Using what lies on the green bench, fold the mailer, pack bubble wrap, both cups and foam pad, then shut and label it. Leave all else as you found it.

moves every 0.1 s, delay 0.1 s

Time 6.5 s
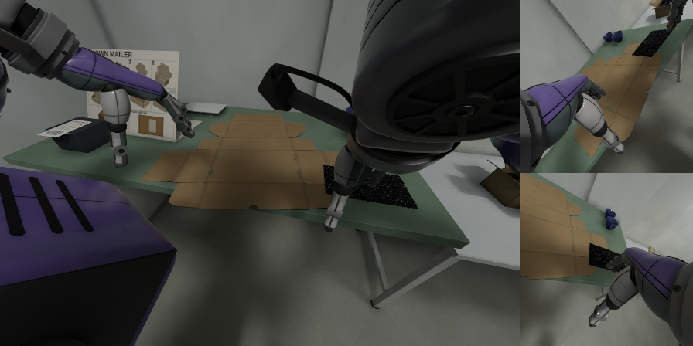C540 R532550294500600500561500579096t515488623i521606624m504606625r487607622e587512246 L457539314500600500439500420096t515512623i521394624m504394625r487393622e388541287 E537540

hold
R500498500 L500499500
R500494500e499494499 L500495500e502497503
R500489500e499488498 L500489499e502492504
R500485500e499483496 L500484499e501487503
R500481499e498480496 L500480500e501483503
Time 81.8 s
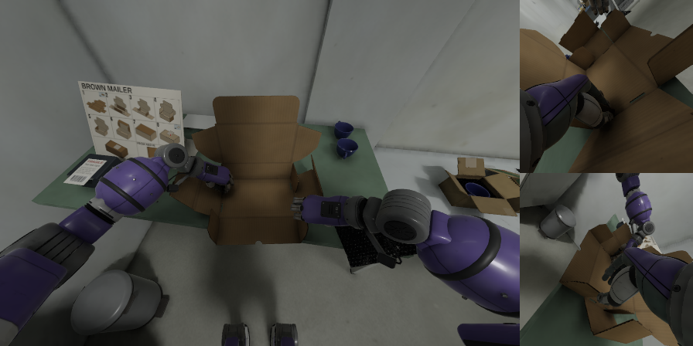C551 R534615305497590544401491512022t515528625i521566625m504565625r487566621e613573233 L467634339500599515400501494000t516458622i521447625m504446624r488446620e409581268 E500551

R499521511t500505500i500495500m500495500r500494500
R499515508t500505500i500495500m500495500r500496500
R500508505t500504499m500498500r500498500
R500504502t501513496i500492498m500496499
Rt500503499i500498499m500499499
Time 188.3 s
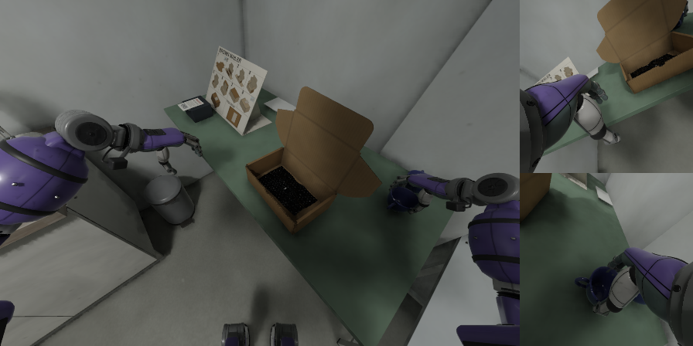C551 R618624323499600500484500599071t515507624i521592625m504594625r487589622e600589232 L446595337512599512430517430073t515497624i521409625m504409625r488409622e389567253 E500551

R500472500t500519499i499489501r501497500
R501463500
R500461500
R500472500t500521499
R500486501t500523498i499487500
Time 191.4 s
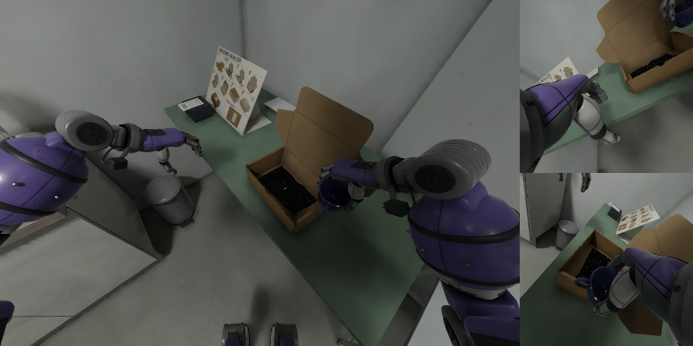C551 R546596312500600499451501587072t515506624i521592626m504594626r487589622e588595245 L446594337511599512430516430073t515497624i521409625m504409625r488409622e389567253 E500551

R474498531501518501500
R474499531501518501500t500523498
R475499531501517500500t500522499m501493500
R476500530500517500500t500519499i499490501
R476500530500518500500t500518499i499491501m501494500
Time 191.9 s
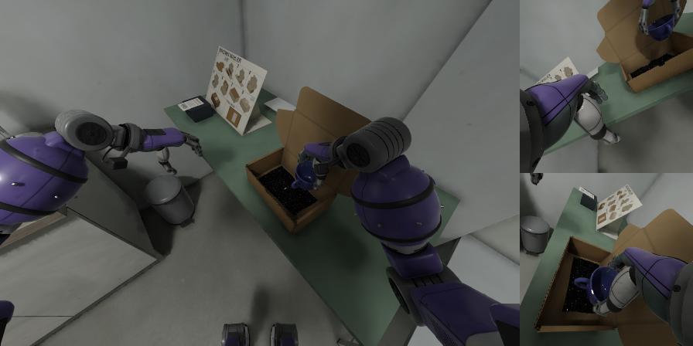C551 R533595329500600499481500598071t515506624i521592625m504594625r487589622e573596261 L446594337511599512430516430073t515497624i521409625m504409625r488409622e389567253 E500551

R477501530501517500500t500517499
R477501530501517500500t500518499e474492523
R477503530500517500500t501520499i499489501m501493500e482486526
R478506529500517500500t501521499e488483526
R482516525501517500500e493486519
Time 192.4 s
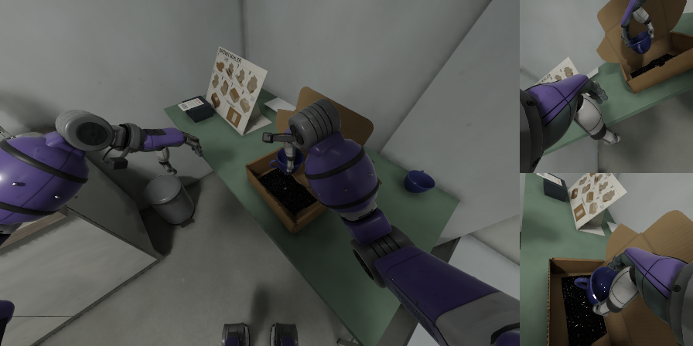C551 R521597343500600499510501600071t515506624i521592626m504594625r487589622e562592273 L446595337512599512430517430073t515497624i521409625m504409625r488409622e389567253 E500551

R486526518501517500500t501523498i499488500m501492500e496491512
R492535510500515500500t501525497i499486500r501496500e499498503
R497537503500511501500t501526497e499505494
R500535500500507501500t500525497e500509489
R500530498t500523498i499488501
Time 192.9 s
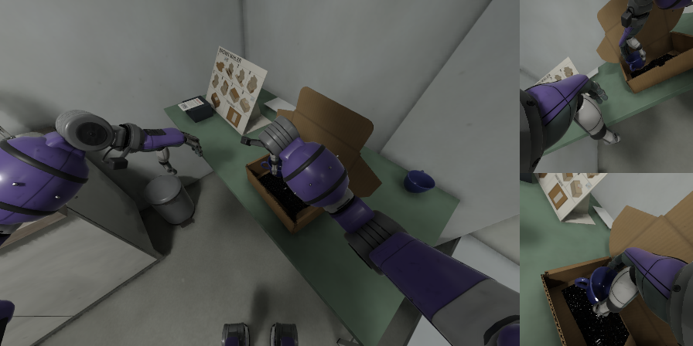C551 R516614350500600500536501593071t515507624i522592625m504594625r488589622e559590276 L446595337512599512430517430073t515497624i521409625m504409625r488409622e389567253 E500551

R500523499501500500500t500520499i499489501m500493500r500497500
R500517499t500518499i499490501
R500511500t500517499m500494499
R500509500t500513500i499493501m501495500r500498500
R500504500t500505500i500498500m500499500r500499500
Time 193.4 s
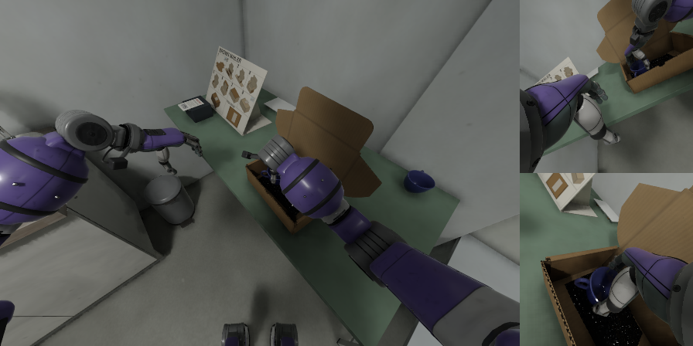C551 R516623350500600500536500593072t515506624i522592626m504594625r487589622e559592273 L446595337512599512430517430073t515497624i521409625m504409625r488409622e389567253 E500551

Rt501500500i500501500m500501500r500501500
Rt500499500i500501500m500502500r500502500
R500500500t500499500i500502500m500502500r500502500
Rt500498500i500502500m500502500r500503500
Rt500493500i500506500m500505500r500506500
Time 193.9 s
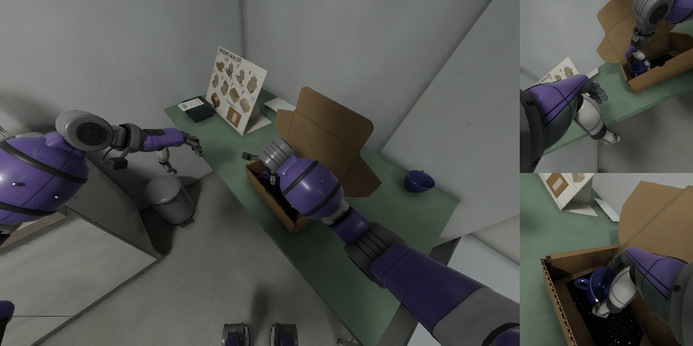C551 R516623350500600500536500593077t515503624i522595626m504596625r487592622e559593273 L446595337512599512430517430073t515497624i521409625m504409625r488409622e389567253 E500551

Rt500488500i500508500m500508500r500509500
Rt500491500i499505500m500505500
Ri499500500m500501500
R500499500m500498500
R500494500t500501500
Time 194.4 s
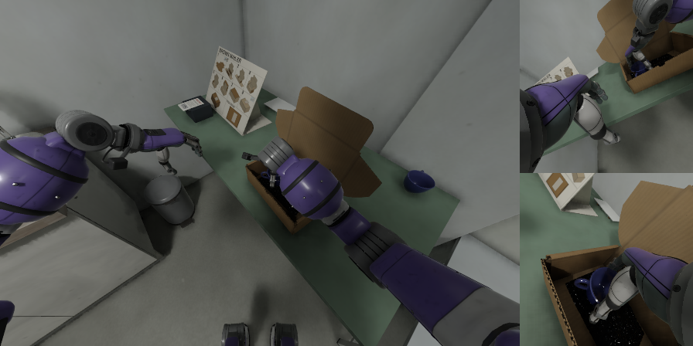C551 R516623350500600500536500593093t515492624i521598626m504602625r487601622e559593273 L446595337512599512430517430073t515497624i521409625m504409625r488409622e389568253 E500551

R500487500
R500478499
R500470499
R500467500
R500472501
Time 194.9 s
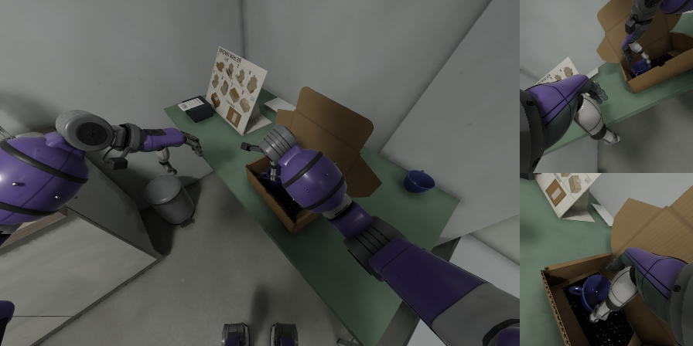C551 R516613349499600501536499593090t515493624i521596627m504601625r487601622e559591275 L446595337512599512430517430073t515497624i521409625m504409625r488409622e389568253 E500551

R501482500e501492509
R501490500
hold
R500499500
hold
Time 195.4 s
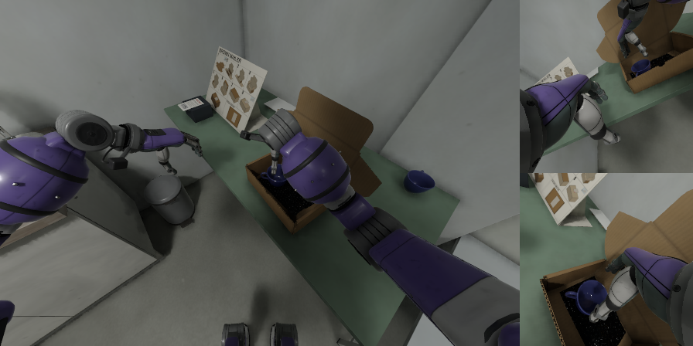C551 R517606349500600500536500593090t515493624i521596627m504601625r487601622e559588279 L446595337512599512430517430073t515497624i521409625m504409625r488409622e389568253 E500551

hold
R500500500e494504497
Re484510492
Re476513487
Re473512486
Re474510487
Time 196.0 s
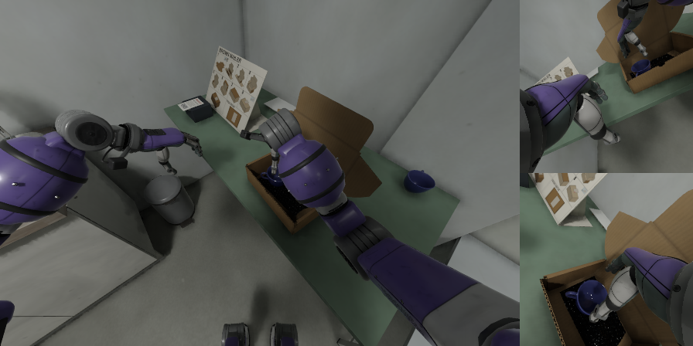C551 R517605350499600500536500593090t515493624i521596627m504601625r487601622e550592274 L446595337512599512430517430073t515497624i521409625m504409625r488409622e389567253 E500551

hold
hold
hold
hold
R507496491500493500500
R514492482500486500500e533503494
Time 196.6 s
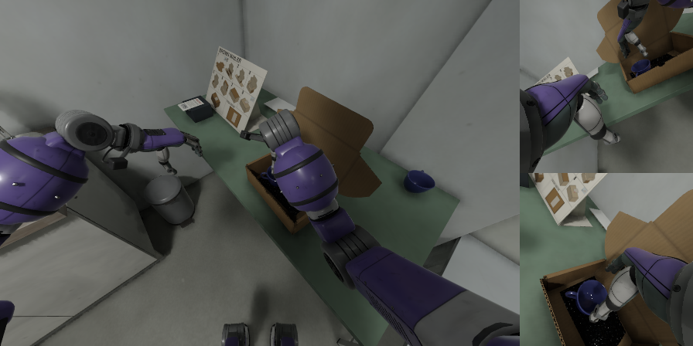C551 R517606349500600500536500593090t515493624i521596627m504601625r487601622e546594272 L446595337512599512430517430073t515497624i521409625m504409625r488409622e389567253 E500551

R519493478500483500500e548500494
R520496477499483500500i500505498e547499490
R519499476499483500500e540502484
R519500476500482500500
R520502476499483500500
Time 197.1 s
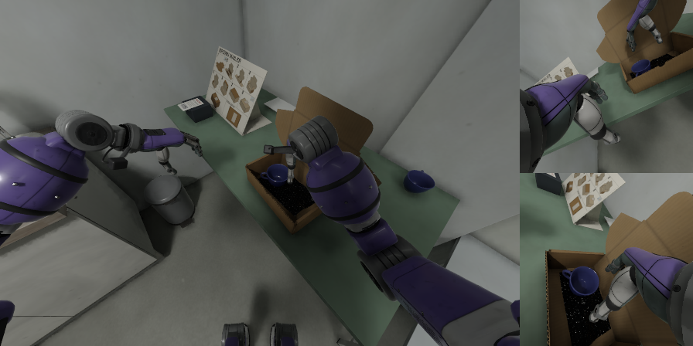C551 R526603338500600501508499600090t515493624i521597627m504601625r487601622e567595267 L446595337512599512430517430073t515497624i521409625m504409625r488409622e389567253 E500551

R520501477499483500500
R520502477499483500500
R519501477500483501500t500499500r500501500
R519501477500483501500
R519500477500483500500
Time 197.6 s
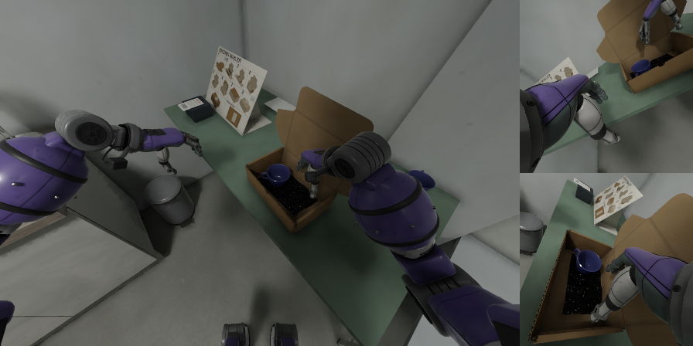C551 R537603325500600501473499596091t515492624i521597627m504601625r487601622e588593251 L446595337512599512430517430073t515497624i521409625m504409625r488409622e389567253 E500551

R518500478499483500500
R519501478499483500500
R520501477500483500500
R519501477500483500500
R519501477499483500500
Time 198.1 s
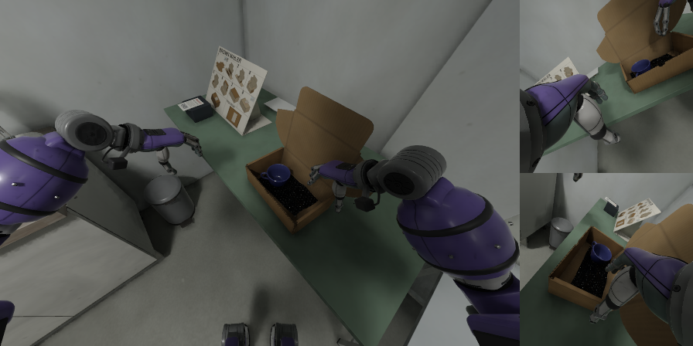C551 R546604314500600501448499585092t515492624i521597627m504601625r487601622e600588240 L446595337512599512430517430073t515497624i521409625m504409625r488409622e389567253 E500551

R521502476499485500500
R525506470500491500500e516483459
R528511463e508486446
R530513460499499500500e501489440
R532512463
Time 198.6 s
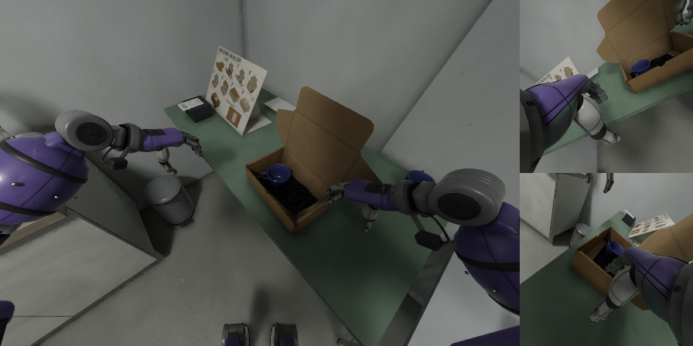C551 R560607297500600501431499572092t515492624i521597627m504601625r487602622e610577214 L446595337512599512430517430073t515497624i521409625m504409625r488409622e389567253 E500551

R539512473
R546510485
R548506501499504500500
R549503513499507500500m500501500
R547501521500509499500
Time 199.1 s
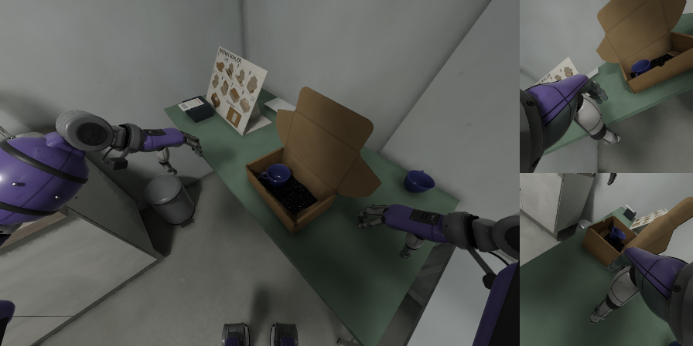C551 R580611288499600500432499573092t515492624i521597627m504601625r487602622e608574200 L446595337512599512430517430073t515497624i521409625m504409625r488409622e389568253 E500551

R546499525500510499500t500499500i500506499r500502500
R544497529500510499500m500501500
R543496532500511499500t500498500i500505499m500502500
R542495535500511499500
R539495536500511500500i500501500m500502500r500502500
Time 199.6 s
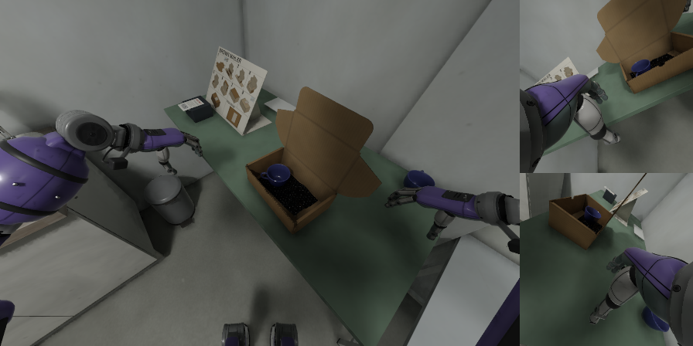C551 R606610303499600500447500585096t515490624i521604625m504603626r487603622e615570213 L446595337512599512430517430073t515497624i521409625m504409625r488409622e389568253 E500551

R538495536500511500500t500499500
R538495537500511499500t500498500i500503499m500502500r501502500
R539495537500511499500
R538496536501511499500m500502500r500501500
R537497535501511499500t500499500
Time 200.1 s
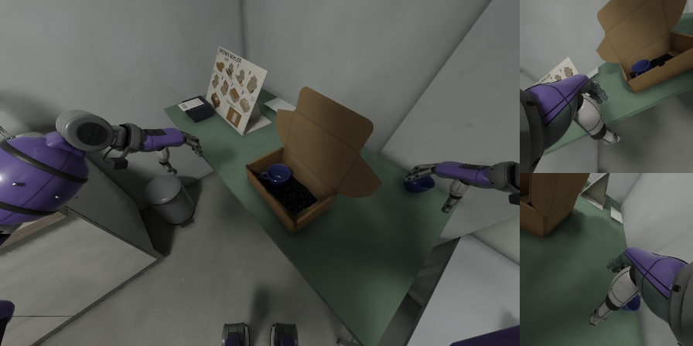C551 R627607322499600499465500594096t515489623i521605624m504606626r488606622e620562232 L446595337512599512430517430073t515497624i521409625m504409625r488409622e389567253 E500551

R536499535501510499500t500499500
R531504535500508499500
R525509535500506499500
R514507524
R505504512
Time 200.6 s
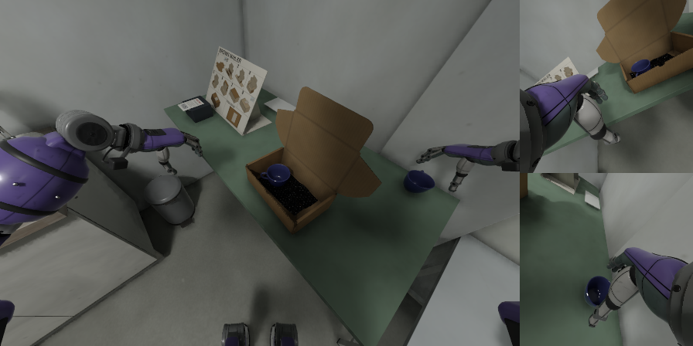C551 R642608338499600499479500598096t515488623i521605624m504607626r487606622e616562251 L446595337511599512430516430073t515497624i521409625m504409625r488409622e389567253 E500551

R501502505501500499500
hold
hold
hold
R500510500
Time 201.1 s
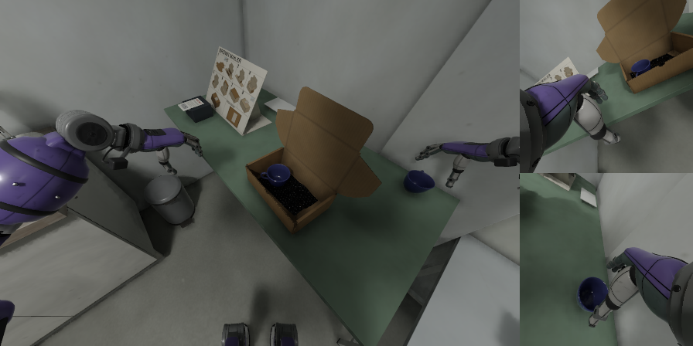C551 R644609342500600500479500598096t515488623i521605624m504607626r487606622e614562256 L446595337512599512430517430073t515497624i521409625m504409625r488409622e389568253 E500551

R500520500
R499526500
R499524501
R500522502
R500518502
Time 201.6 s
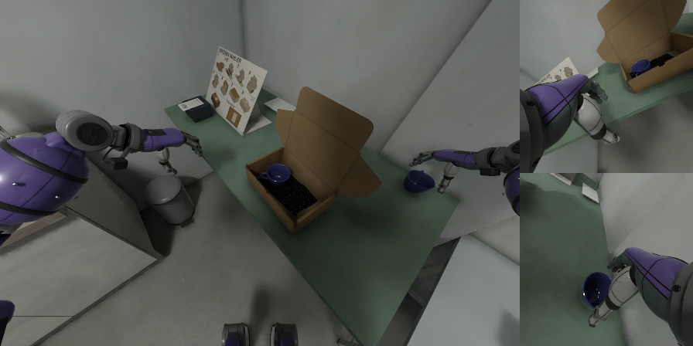C551 R644620342500600500479500598096t515488623i521605624m504607626r487606622e611565259 L446595337512599512430517430073t515497624i521409625m504409625r488409622e389568253 E500551

R500513501
R500509501
R500504501
hold
hold
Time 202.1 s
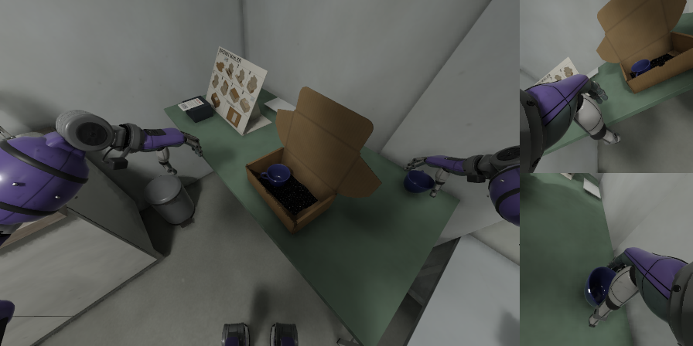C551 R644625342500600500479500598096t515488623i521605624m504607626r487606622e610566261 L446595337512599512430517430073t515497624i521409625m504409625r488409622e389567253 E500551

Rt500505501i500495501m500494500r500495500
Rt500511501i500489501m500489500r500489500
R501501500t500511501i500487501m500489500r500489500
Rt500512500i500489500m500489500r500489500
R500500500t500504501i500499500m500499500r500494500
Rt500510501i500497501m501500500
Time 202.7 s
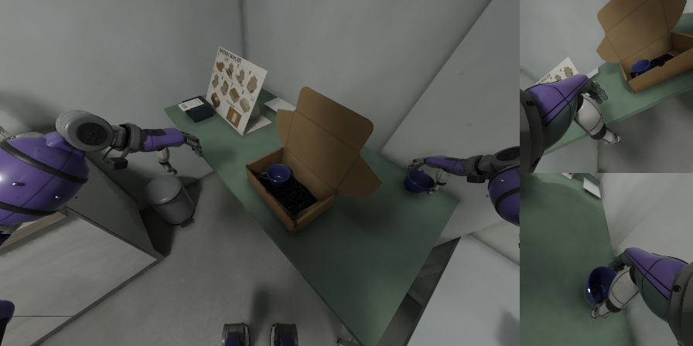C551 R644625342500600500479500598077t515501624i521591626m504594626r487593622e609566261 L446595337512599512430517430073t515497624i521409625m504409625r488409622e389568253 E500551

Rt501519501i500492501m500498500
Rt501524499i500486500m500494499
Ri500485501m500494500
R500501500t501523498i500483500m500492500r500498500
hold
Ri499482500
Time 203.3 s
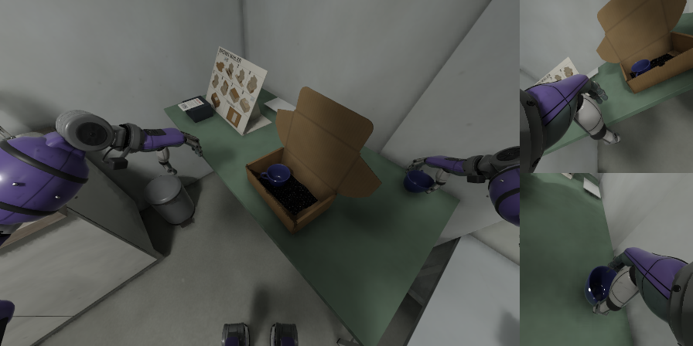C551 R644625342500600500479500598071t515506625i521592626m504593625r487590622e610566261 L446595337512599512430517430073t515497624i521409625m504409625r488409622e389568253 E500551

R499498500i499483500
R499494499
R500486499
R501476500
R501467500
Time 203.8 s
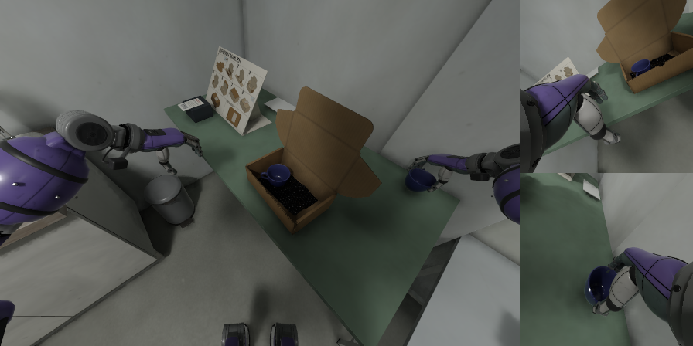C551 R644620342500600500479500598071t515506625i521591626m504592626r487589622e611565258 L446595337512599512430517430073t515497624i521409625m504409625r488409622e389567253 E500551

R501461499
R501466498
R500480499
R500491500
R500496501
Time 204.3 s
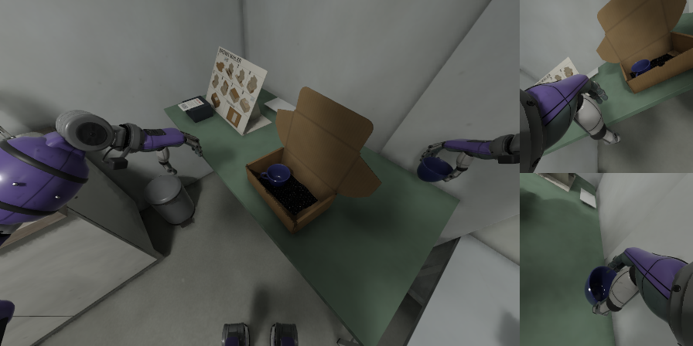C551 R644607342500600500479500598071t515506625i520591626m504592626r487589622e615561256 L446595337512599512430517430073t515497624i521409625m504409625r488409622e389567253 E500551

hold
hold
hold
R487501487500496500500
R473502473500493500500
R465502464500491500500
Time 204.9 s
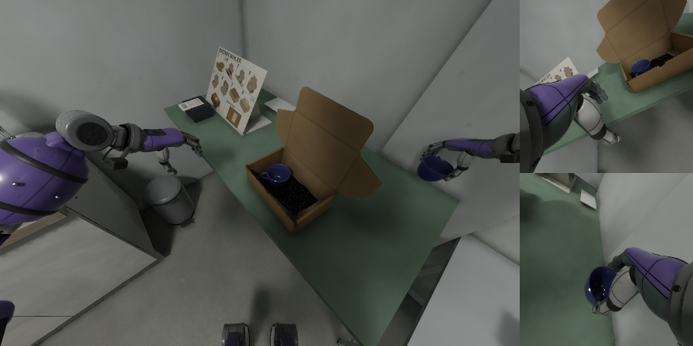C551 R642606340500600500477500597071t515506625i520591626m504592626r487589622e615562253 L446595337512599512430517430073t515497624i521409625m504409625r488409622e389567252 E500551

R464502464500490501500
R464503464499490501500
R465502464499490501500
R464501464500490501500
R463501464500490501500
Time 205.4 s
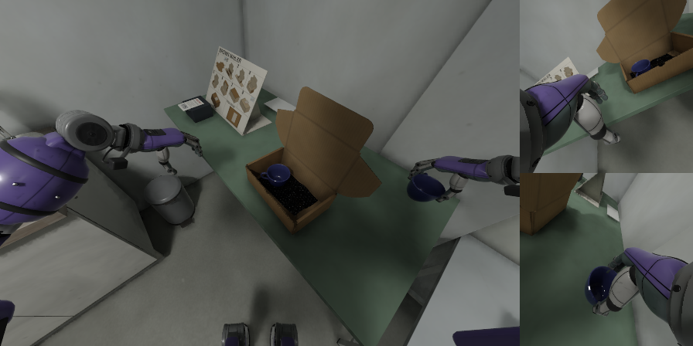C551 R622608320500600500459500591071t515506625i520591626m504592626r487589622e620563225 L446595337512599512430517430073t515497624i521409625m504409625r488409622e389568253 E500551

R463500465500490500500
R463500466499490500500
R463500467499491501500
R462501467499491501500
R460501468499490501500
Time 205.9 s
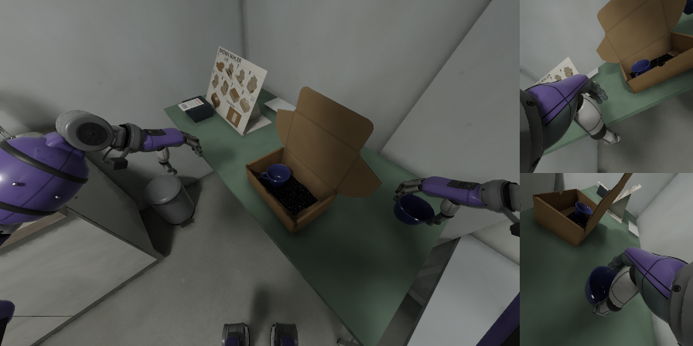C551 R604608304500600500446500584071t515506625i520591626m504592626r487589622e616568212 L446595337512599512430517430073t515497624i521409625m504409625r488409622e389568253 E500551

R460501471500490500500
R457501475500491500500
R455500480499493501500
R453498488499496501500
R454495497
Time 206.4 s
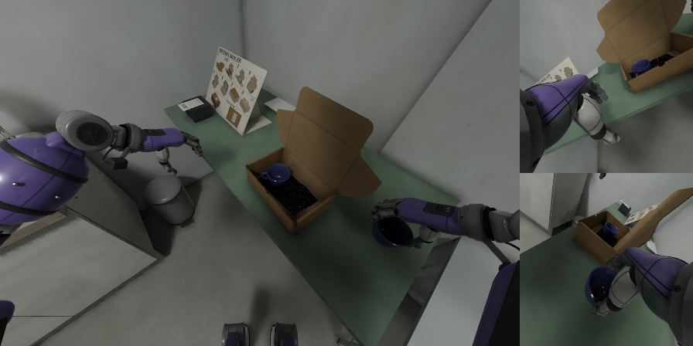C551 R580609289500600500432500574071t515506625i520591626m504592626r487589622e610571202 L446595337512599512430517430073t515497624i521409625m504409625r488409622e389568253 E500551

R457488509e507504525
R463482520e512501541
R468478528e515495553
R471477532501501501500e511493556
R478485527501507501500
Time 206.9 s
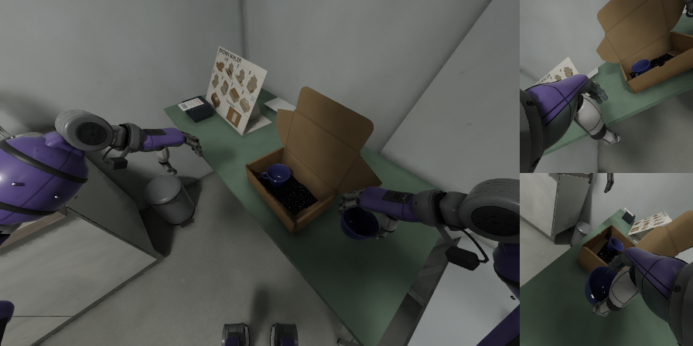C551 R561602295500600499432501573071t515506625i520591626m504592626r487589622e615571218 L446594337511599512430517430073t515497624i521409625m504409625r488409622e389567253 E500551

R483493521500514500500
R483497518500518501500
R483497518501518501500
R483497518501518500500
R484496517500518500500
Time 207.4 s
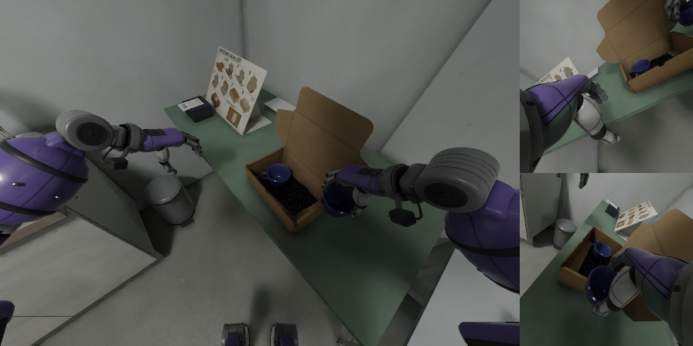C551 R550598307500600500451500587071t515506625i520591626m504592626r487589622e611576236 L446595337511599512430516430073t515497624i521409625m504409625r488409622e389567253 E500551

R484496517500518500500
R485497517500517500500
R484497517501518500500
R484498517501518500500
R484498516500517500500
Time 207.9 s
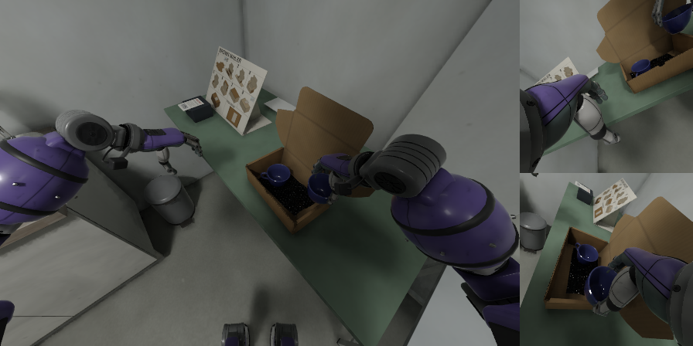C551 R542596316500600500483500598071t515506625i520591626m504592626r487589622e598586252 L446595337511599512430516430073t515497624i521409625m504409625r488409622e389567253 E500551

R485499516500517500500
R485503516500517500500
R486509515500518500500
R490515511500518499500
R493519507501517499500
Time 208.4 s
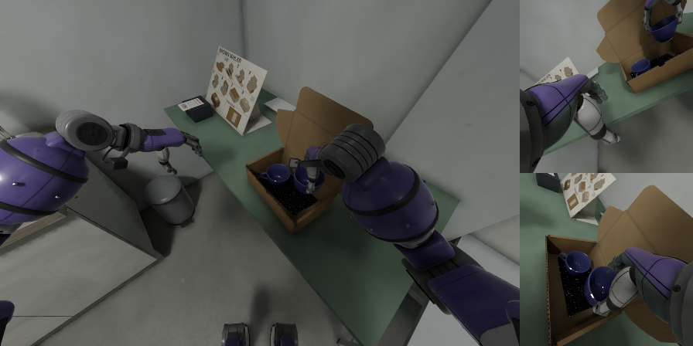C551 R534598325499600500519501598071t515506625i520591626m504592626r487589622e580591264 L446595337512599512430516430073t515497624i521409625m504409625r488409622e389567253 E500551

R496521504501518500500
R499522501500517500500
R500523500500513500500
R499524500500508500500
R499526500500504500500
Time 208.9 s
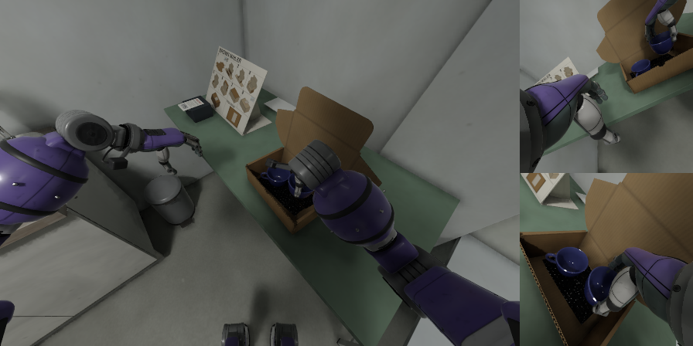C551 R532609327500600500544500590071t515506625i520591626m504592626r487589622e574595262 L446595337512599512430517430073t515497624i521409625m504409625r488409622e389567253 E500551

R500526500
R501523500
R501516500
R500510500e503500497
R500508500t500517499i500488500m501495499e503499499
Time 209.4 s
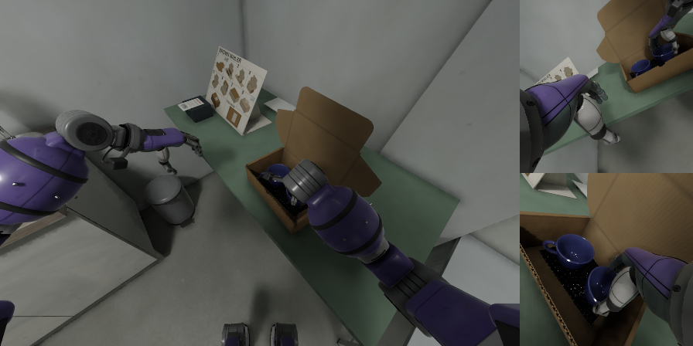C551 R532621327500600500547500588071t515506625i520591626m504592626r487589622e573598257 L446595337512599512430517430073t515497624i521409625m504409625r488409622e389567253 E500551

R500504500t500506500i500496500m500498500
Rt500499500i500501500m500501500r500501500
Rt500499500i500501500m500501500r500502500
Rt500499500i500502500m500502500r500503500
Rt500498500i500502500m500503500r500503500
Rt500493500i500506500m500506500r500507500
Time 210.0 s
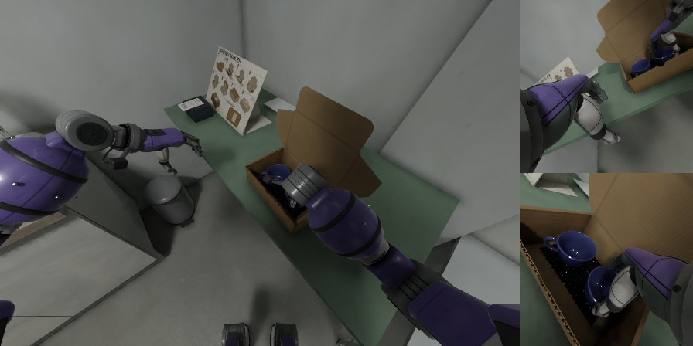C551 R532623327500600500547500588076t515503625i521594625m504595625r487591622e574598256 L446595337512599512430517430073t515497624i521409625m504409625r488409622e389567253 E500551

Rt500491500r500509500
Ri500504500
hold
R500499500t500499500m500501500
R500495500
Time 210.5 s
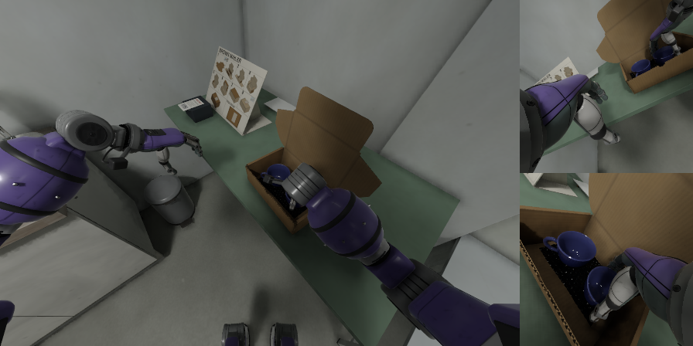C551 R532623327500600500547500588092t515493625i521600625m504600625r487600622e574598256 L446595337512599512430517430073t515497624i521409625m504409625r488409622e389568253 E500551

R500487500
R500475501
R500465500
R499467499502501499500
R498475498504502498500
